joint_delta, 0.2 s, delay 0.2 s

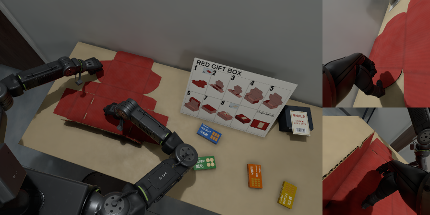R joints 59 38 -73 109 75 -58 -15, 448 -25 26, 0 0 -100, 19 98 0, 81, tips 13 -10 103, 18 88 105, 3 89 106, -10 89 102, -23 85 87. L joints 83 34 -103 70 87 -25 -13, 678 138 32, 25 2 -97, -65 74 -15, 4, tips 13 -15 91, 16 -27 66, 5 -37 62, -8 -34 55, -18 -33 50. Torso joints 640. Base. Camera 140 -334 1027, 38 9 -92, 24 -97 0

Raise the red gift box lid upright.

R505466497446526498441500t500500500i500501500m500500500r500502500l499503498 L500500500500500500500499t500499499i500500500m500500500r500500500l500500500 B500500500
